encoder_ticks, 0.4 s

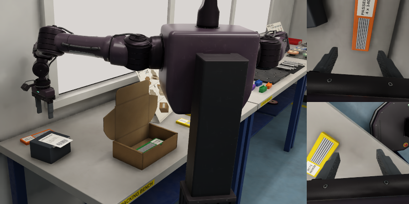R joints 88 39 -108 115 -73 -10 80, 381 -134 95, 0 0 -100, -100 8 0, 70. L joints 103 73 -126 66 -70 13 35, 439 590 116, 0 -1 -100, 76 65 -1, 76. Torso joints 839. Base. Camera -1046 361 737, 92 -16 -36, -16 -99 4
3051,2494,815,3362,1220,1938,2954,70,3224,2874,610,2801,1254,2201,2452,76,839,0,0,2048

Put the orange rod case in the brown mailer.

3051,2495,815,3363,1220,1938,2955,70,3204,2862,605,2757,1272,2217,2422,76,839,0,0,2048
